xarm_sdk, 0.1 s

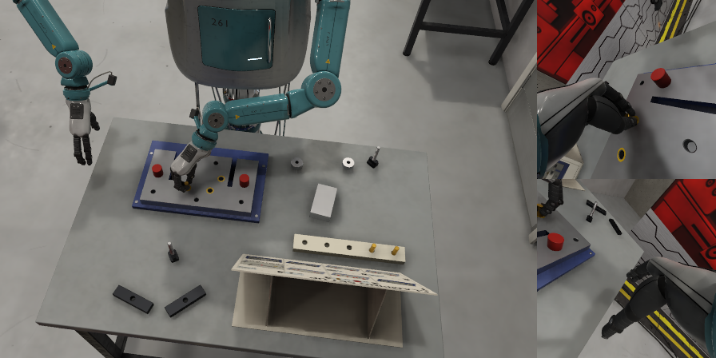R 349 -389 118, 0 0 -100, 100 0 0, 96, tips 15 -12 123, 21 106 124, 4 106 125. L 425 -126 63, 9 -3 -100, -76 64 -8, 2, tips 15 -38 124, 21 -55 125, 4 -56 125. Base. Camera 1126 83 1180, -54 1 -84, -3 100 4
right.set_servo_cartesian([348.6, -389.4, 118.3, -180.0, 0.0, 90.0])
right.set_gripper_position(850)
right.move_thumb(15.0, -11.9, 123.1)
right.move_index(21.2, 105.6, 124.3)
right.move_middle(4.0, 106.2, 125.3)
left.set_servo_cartesian([425.3, -125.6, 62.5, -175.2, 2.1, -130.1])
left.set_gripper_position(18)
left.move_thumb(15.2, -38.3, 124.0)
left.move_index(21.1, -54.6, 124.8)
left.move_middle(3.5, -56.0, 125.1)
base.move(0.0, 0.0, 0.0)

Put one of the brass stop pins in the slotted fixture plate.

right.set_servo_cartesian([348.7, -389.3, 118.2, -180.0, 0.0, 90.0])
left.set_servo_cartesian([425.4, -125.5, 62.2, -175.3, 2.1, -130.0])
left.set_gripper_position(3)
left.move_thumb(14.6, -43.2, 122.9)
left.move_index(20.9, -52.5, 123.7)
left.move_middle(4.0, -52.5, 123.6)
base.move(0.0, 0.1, 0.0)
